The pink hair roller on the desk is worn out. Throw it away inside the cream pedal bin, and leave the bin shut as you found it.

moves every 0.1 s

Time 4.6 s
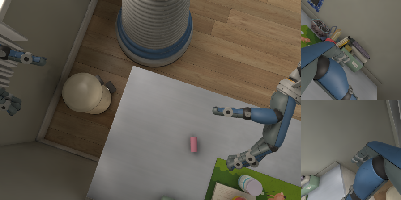C583 R407652282578546457439535429154t526483696i537667699m507668700r478668694e394517379 L562669242409536480472480594154t526517696i537333699m507332700r478331694e637545324

R500499502 L499498502
Ri499500500m500497500
Ri496500500m500469498r500484502
R499498501i493500499m501431477r500434490 L500498501
Ri492500499m503415440r502407454
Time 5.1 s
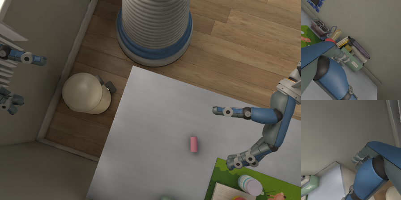C583 R407652282578546457439535429140t526483696i533666698m507631695r478642695e394517379 L562669242409536480472480594154t526517696i537333699m507332700r478331694e637545324

Ri494501499m503439433r504421417
Rm503474453r504465427
Rm501494482
Rm500498490r500500489
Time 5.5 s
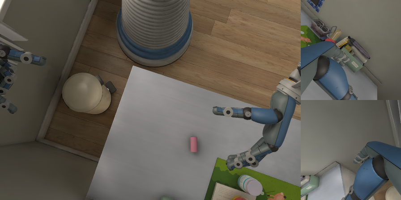C583 R407652282577546457439535429110t527482696i527668697m511570627r482565609e394517379 L562669242409536480472480594154t526517696i537333699m507332700r478331694e637545324

Rm500500493
Rr500500499
Li499500500m500502500
Li497500500m500523499r500513502
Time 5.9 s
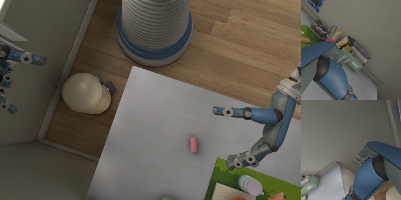C583 R407652282578546457439535429111t526482696i527668697m511570620r482564606e394517379 L562669242409536480472480594154t526517696i536333698m507334700r478332694e637545324

Li493500499m500564480r500559493
Li492500499m502585444r502598452
Li493500499m504567427r503582421
Lm503530445r503539430
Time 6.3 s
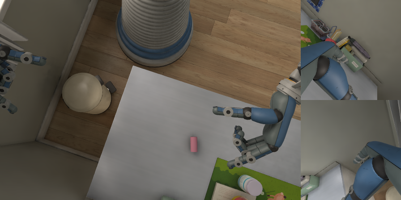C583 R407652282578546457439535429111t526482696i527668697m511570620r482565606e394517379 L562669242409536480472480594112t526518696i527333697m510427634r480435631e637545324

Lr502505462
Lm500501493r501500487
Lr500500494
hold
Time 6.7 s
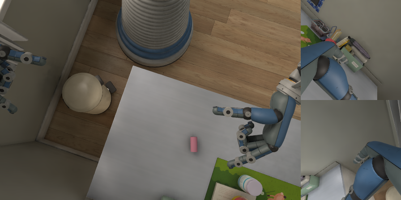C583 R407652282578546457439535429111t526482696i527668697m511570620r482565606e394517379 L562669242409536480472480594110t526518696i527334697m510430620r482436608e637545324

hold
R511507502501502499500t500508502i499484503 L500494501498503497500t500492502i500516503
R523518503504504499500t500511502i499480503 L500491500497506493500t500489502i500520503
R535533505507508498500t500510501i500483501 L500489500496509489500t500489501i500517501
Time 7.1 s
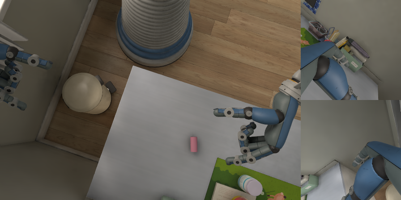C583 R410654282577546456438537431096t527490698i526653700m511570620r482565606e396518377 L562668242409539482474483595096t527510698i527348700m510430620r481436607e637544324

R537542508510511498500t500512500i500490500e538519469 L500490501495512486500t500488500i500510500
R533551514512513497500t500510500i500490500e542524466 L501492501495513484500t500490500i500510500
R526555518513514497500t500511500i500488500e541527468 L502492498494513483500t500489500i500512500
R517557522513515497500t500511500i500490500e535531471 L504493494495512483500t500489500i500510500
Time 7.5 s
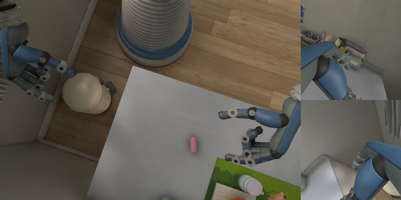C583 R422672285572550451430548447075t527503698i526638700m511570620r482565606e411524366 L564667242416554493487493599075t527497698i527363700m510430620r481436607e630535324

R511558525514516497500t500511500i500497500e530532474 L505493490495511484500t500489500i500503500
R505557527514517497500t500510500i500496500e524533477 L506495488496508486500t500490500i500503500
R502557529514517497500t500498500i500500499e521534479 L506495488497506489500t500501500i500501500
R498556531514517496500t500503500i501492500m500500498r500500498e517535481 L504497493t500497500i500509500m500500497r500500498
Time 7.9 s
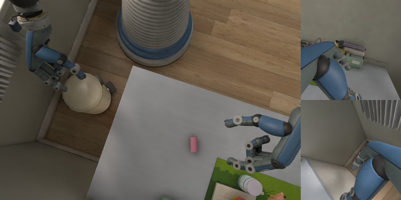C583 R425697295562556445424560475063t527512698i527632699m511570620r482565606e419536358 L567666237428569499499500600062t527487698i527368700m510430620r481436607e622529323

R496555532513517496500i500498500m500500499r500500501e512535483 Li500502500m500500499r500500499
R493553534513518496500m500500501r500500501e508536485
R492552535512518496500t499504500m500500501r500500501e504537487 Lt500496500r500500501
R490551536512519496500t500503500i500496500r500500499e502538488 Lt500494500i500506500m500500499r500500499
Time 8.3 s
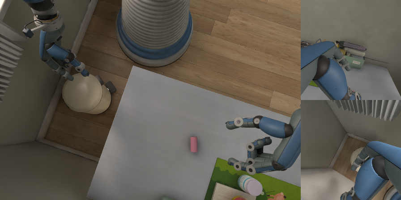C583 R422718307553561441426567502057t526517698i527630700m511570620r482565607e421549352 L567666236428570499499500600057t527483698i527371700m510430619r481436606e621529323

R490551537511518496500t500511499i501488499m500500495r500500496e497539490 Lt500487499i501514499m501501495r500500495
R491550539511518495500t500501500i500499500m500500499r500500499e493540492 Lt500499500i500498500m500500501r500500501
R492550541510519494500t500499500i500506500m500500501r500500501 Lr500500502
R493548541509519493500i499508500
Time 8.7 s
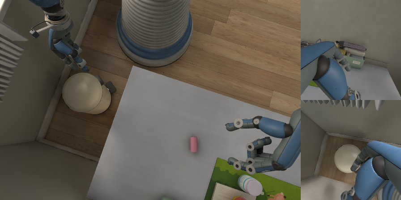C583 R419737320544564437435571527054t526520698i527628700m511570619r482564606e417564350 L567666236428570499499500600053t527479698i527371700m510430619r481436606e621529323

R495549542508518492500t500499500 Lm500500501
R498550541507517491500e470549504 Le496506495
R501552538505516491500e468553508
R504555530504513491500e473557510
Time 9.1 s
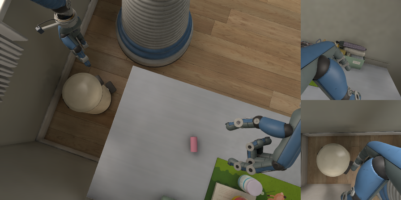C583 R418754333538565433449574544055t526519698i526630699m511570619r482565606e405582351 L567666237428570499499500600055t527480698i527370700m510430620r481436606e621529323

R505555521503510493500
R504547510502505496500
R502536504
R501519500501500500500
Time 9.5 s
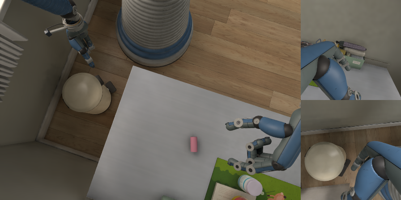C583 R420774337536563431459577549055t526519698i526630699m511570619r482565606e399601356 L567666236428570499499500600055t527480698i527370700m510430620r481436606e621529322

R500507500
hold
hold
hold
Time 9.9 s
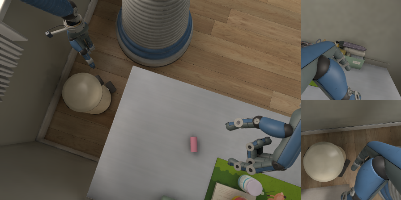C583 R420775337536564431459576550055t526519698i526630699m511570619r482565606e399603356 L567666236428570499499500600055t527480698i527370700m510430620r481436606e621529322

hold
R499498501 L499497502
L499496503
hold
hold
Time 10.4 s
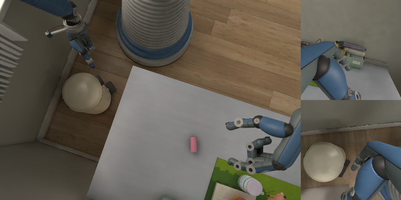C583 R420775337536564432459576550055t526519698i526630699m511570619r482565606e399602356 L567666237428570499499500600055t527480698i527370700m510430620r481436606e621528323

hold
hold
R500501501e501503499 L499500502e498507497
R500506501e501508499 L499505502e498513497
R500514501e501515499 L499513502e498520496
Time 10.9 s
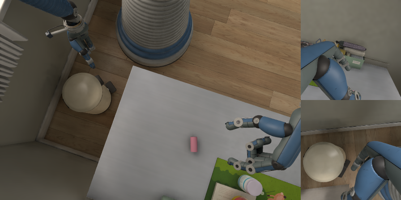C583 R420776337536564432459576550055t526519698i526630699m511570619r482565606e399603356 L567666237428570499499500600055t527480698i527370700m510430620r481436606e621529323

R500521501e501523500 L499520502e498527495
R500527501e501529501 L499527501e498532494
R500529501e501531501 L500529501e498535494
R499528501e501530501 L500527501e498534494
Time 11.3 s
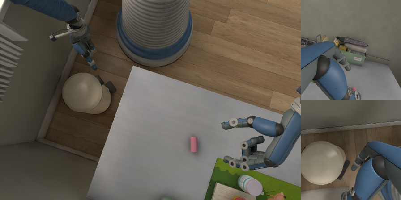C583 R420785337536564432459576550055t526519698i526630699m511570619r482565606e399613356 L567676237428570499499500600055t527480698i527370700m510430620r481436606e621539322

R499524501e501526500 L500522502e498529496
R499522501e501524500 L499520502e497527496
R500521501e501523499 L499521502e497527496
R500522501e502524499 L499522502e497528496
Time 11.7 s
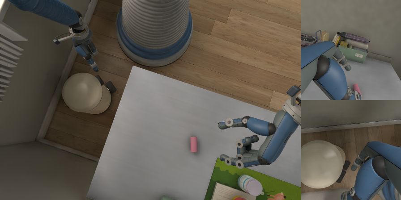C583 R419795337536564432459576550055t526519698i526630699m511570619r482565606e399622356 L567685237428570499499500600055t527480698i527370700m510430620r481436606e621548322

R500522501e502523499 L500521501e497528497
R500523501e502525499 L500522501e497529497
R500524501e501526500 L500523501e497530496
R500524501e501526500 L499523502e498530496
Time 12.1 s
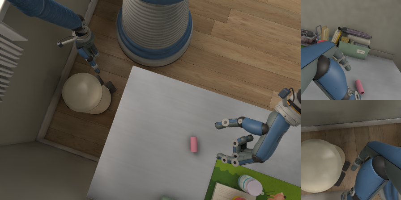C583 R420804338536564432459576550055t526519698i526630699m511570619r482565606e399631356 L567695237428570499499500600055t527480698i527370700m510430620r481436606e621557322

R499520500e501522499 L499519501e498526498
R499513501e501515498 L499512502e497520499
Re501509499 L500505502
R500500500
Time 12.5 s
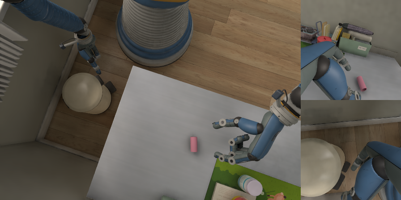C583 R420810338536564432459576550055t526519698i526630699m511570619r482565606e399637356 L567701237428570499499500600055t527480698i527370700m510430620r481436606e621564323

hold
hold
R500500501 L499499501
hold
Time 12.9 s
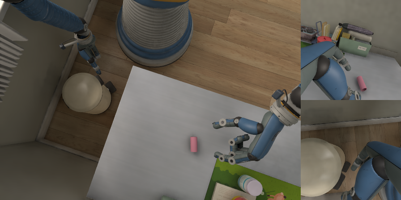C583 R420809337536564432459576550055t526519698i526630699m511570619r482565606e399637356 L567701237428570499499500600055t527480698i527370700m510430620r481436606e621564323

R500502500 Lt500505500i500495500
R503513496500500499500 Lt500513500i500487500
R506524491
R508529484499500499500e508529504
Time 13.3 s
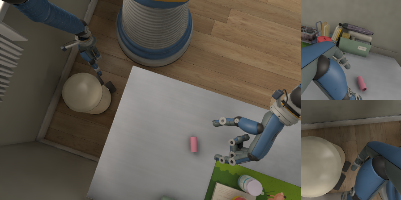C583 R421814336536564432459577550055t526519698i526630699m511570619r482565606e399641356 L567700237428570499499500600071t527491698i527359700m510430620r481436606e621563323

R509526479499500498500e511527503
R507516474499499497500e507516502
R504504473e502506501
R502490480500500498500e497493499
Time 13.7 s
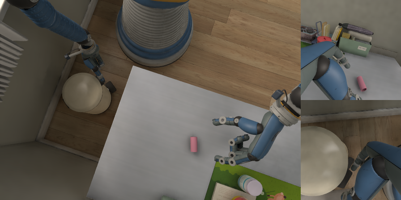C583 R423821327539561431461579548055t526519698i526630699m511570619r482565606e401648358 L567701237428570499499500600074t527493698i527357700m510430620r481436606e621564323

R501480489e495482497
R501472496e498475494
R499466498e499469493
R498457498
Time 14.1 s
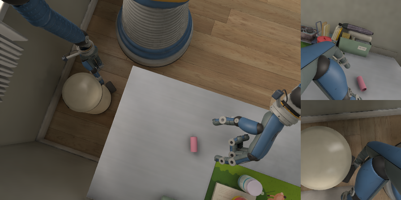C583 R424813324539561431462579549055t526519698i526631699m511570619r482565606e400639356 L567701237428570499499500600074t527493698i527357700m510430620r481436606e621564323

R494449495500500501500
R489444491500501501500
R483443487500501502500i500499501
R476445483499501502500e495446501
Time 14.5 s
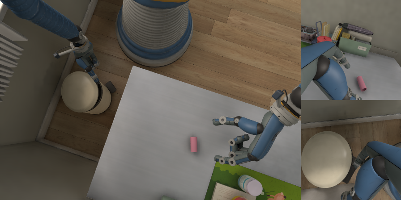C583 R420794321536563431462578550055t526519698i526631700m511570619r482565606e399620354 L567701237428570499499500600074t527493698i527357700m510430620r481436606e621564323

R471448479499501502500e494450504
R468452477499501502500i501498500e494454506
R467457476499501502500i501498500
R467464478499501502500
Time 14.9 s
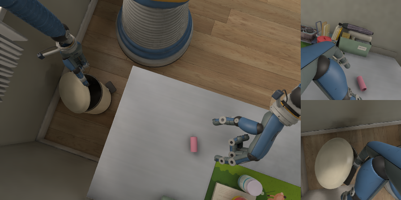C583 R409776314534564431460576551055t526519698i526630700m511570619r482565606e398601355 L567701237428570499499500600074t527493698i527357700m510430620r481436606e621564323

R469471480499501502500
R474479483499501502500
R480484487
R488490492499501501500i501500499
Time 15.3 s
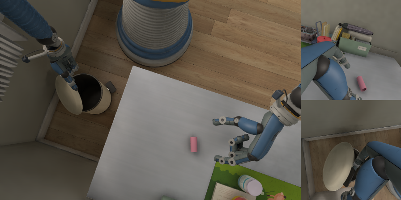C583 R400768308532565431459575552054t526519698i526629700m511570619r482565606e395593358 L567700237428570499499500600074t527493698i527357700m510430620r481436606e621564323

hold
hold
Ri500502500
hold
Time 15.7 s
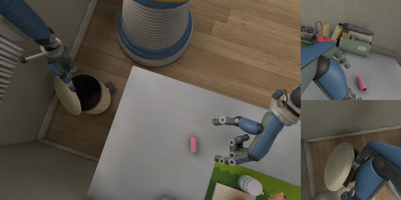C583 R398766306531565430459575552054t526519698i527629699m511570619r482565606e395593359 L567701237428570499499500600074t527493698i527357700m510430620r481436606e621564323

L497499501t500496500i500503500
L489502498
L479506495t500496500i500504500
Ri499501501 L472511493499500499500t500496500i500504500
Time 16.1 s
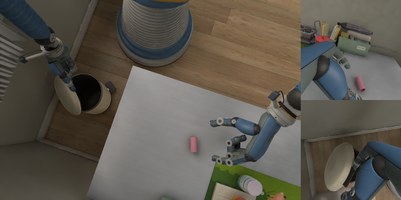C583 R398766306531564430459575552055t526519698i527630699m511570619r482565606e395593358 L565701236428570499499500600070t527490698i527360700m510430620r481436606e619565321

L470515493
R499499501 L473517493499500499500t500496500i500504500
Ri500499500 L477518494500500499500t500496500i500504500
L480518496i500504500
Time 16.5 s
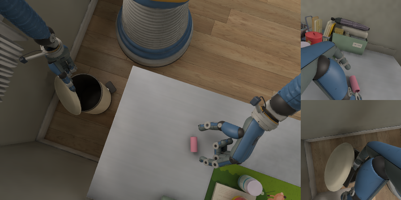C583 R398767306531565430459575552055t526519698i526631700m511570619r482565606e395593358 L553709233429570500500500600062t527486698i527365700m510430620r481436606e613570316

L483517497t500496500i500504500
R500499500 L487514499t500496500i500504500
Ri501499500 L490511500499500499500i500504500
Ri501499499 Lt500496500i500505500
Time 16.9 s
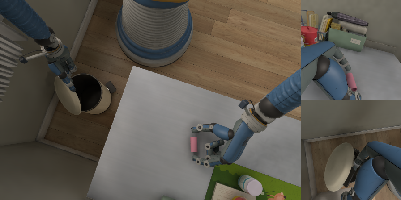C583 R398767306531564430459575552055t526519698i526631700m511570619r482565606e395593358 L548715232429571500500500600055t527481698i527370700m510430620r481436606e609575312

L497501501i500505500
L500499501t500496500i500505500
L500500501t500496500i500505500
L500500501t499496500i499505500
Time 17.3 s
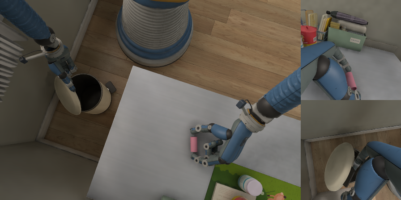C583 R398767306531564430459575552055t526519698i527630699m511570619r482565606e395593358 L548716232429571500500500600049t527478698i527375700m510430620r481436606e609576312

Lt499496500i499506500
Ri500500501 Lt500496500i500506500
Lt500495500i500506500
Lt500494500i500507500
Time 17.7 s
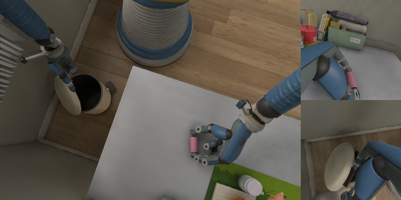C583 R398767306531564430459575552055t526519698i527630700m511570619r482565606e395593358 L548716232430571500500500600040t526472698i527382700m511430619r481436606e609576312

Lt500494500i501507500
Lt500493500i501507500
Lt500493500i501507500
Lt500493500i500507500
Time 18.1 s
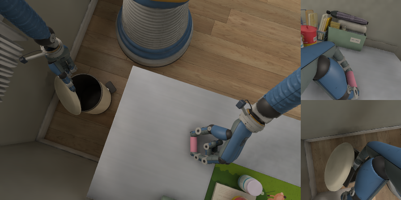C583 R398767306531564430459575552055t526519698i527630700m511570619r482565606e395593358 L548716232430571500500500600030t526465698i528389700m511430619r481436606e609576312

Lt500496499i500504499
Lt501493499i501508498m500500496r500499497
Lt501489498i501511497m500501495r500500495
Lt501489498m500501495
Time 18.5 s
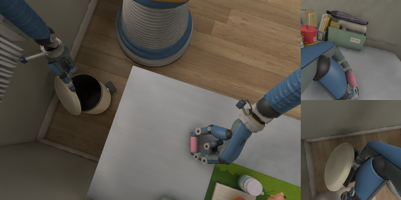C583 R398767306531564430459575552055t526519698i527630700m511570619r482565606e395593358 L548716232430571500500500600026t526463698i528393700m511430616r481435603e609576312

Ri500499499 L498497502t501488498i501510498m500500495r500500495
L492487505m500500495r500499495
L484475510m500500495
L471466518497501499500m500500495r500499496
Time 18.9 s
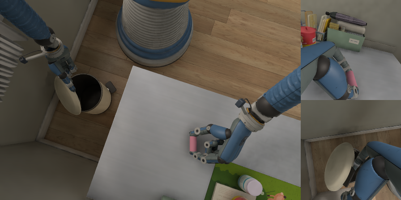C583 R398767306531564430459575552055t526519698i526630699m511570619r482565606e395593358 L545713233429571499500501600025t526462698i528393700m511430610r481434597e608573313

R499498502 L461465526495502498500m500500495r500499496
L452469531493503498500m500500495r500499496
Ri500501501 L448475534492504499500m500499496r500499496e458479502
L445481535492505499500
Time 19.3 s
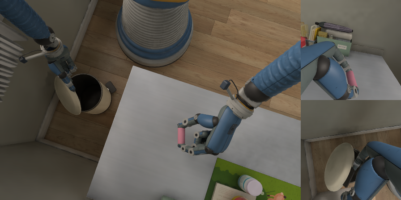C583 R398767306531564430459576551055t526519698i526630699m511570619r482565606e394593359 L530701243431572494501509600025t526462698i528393700m511430604r481433592e596560316

L444486537492505499500m500498498r500498498
L444489537492504499500
L444493538493504500500
Ri500499500 L444497538493504500500e450505496
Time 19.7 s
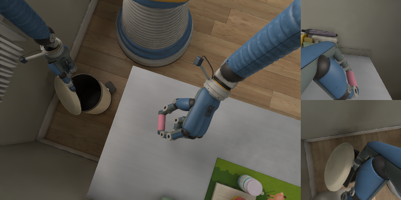C583 R398767306531564430459575552055t526519698i526631700m511570619r482565606e395593358 L511698255433573489505520598026t526462698i528393700m511428602r481431590e578556317

L443499538493505500500e448509496
L443502538493504500500e447512497
L444505537494504500500e448516498
L445508537494503500500
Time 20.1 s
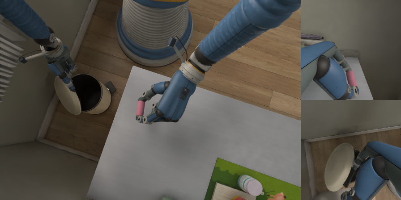C583 R398767306531564430459575552055t526519698i526630700m511570619r482565606e395593358 L491698269434573484509529595026t526462698i528393700m511428602r481431590e558558318

L446511538495503500500
L447513537495503500500
L448516537495503500500
L449518536495502500500e451532504
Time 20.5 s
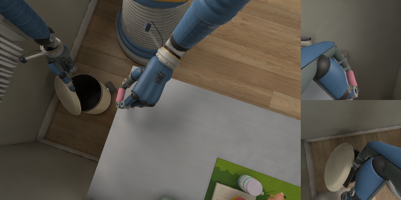C583 R398767306531564430459575552055t526519698i526630700m511570619r482565606e395593358 L471703282434573481513535593026t526462698i528393700m511428602r481431590e539566319

L450521535496502501500e451535506
Ri501499499 L451524535497501501500e458538504
L454528534498501501500e475545494
L456531533e489553486
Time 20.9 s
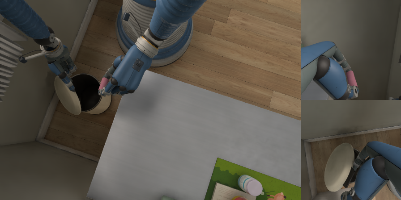C583 R398767306531564430460576552054t526519698i527629699m511570619r482565606e395593358 L455711293434572479513539591026t526462698i528393700m511428602r481431590e523579321

Ri500501500 L458534530499500501500e494558484
L460537529500500502500e496563485
L462540528501500502500e494566490
Ri500501501 L465543526502499502500e497569492
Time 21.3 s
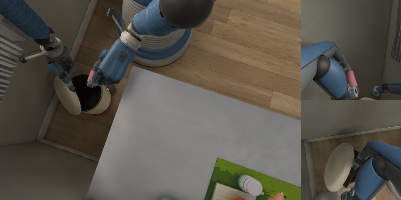C583 R398767306531564430459576552055t526519698i527630699m511570619r482565606e395593358 L437726306434571477512540591026t526462698i528393700m511428602r481431590e520601317

Re498504500 L468547524504498502500e499570495
L472550521505497502500e496566501
L475553518506497503500e499568504
L479555515507497503500e505569505
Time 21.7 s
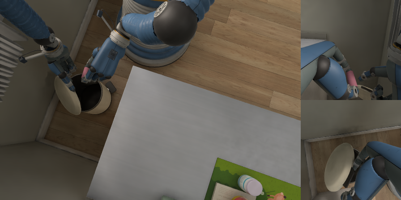C583 R398767306531564430459575552055t526519698i527631700m511570619r482565606e395593358 L426742313434571478508536593026t526462698i528393700m511428602r481431590e517625317

L483558512508496503500e506566508
L487559508509496503500e502559513
L489560506509496503500e501554516
Ri500499500 L492561502510495503500
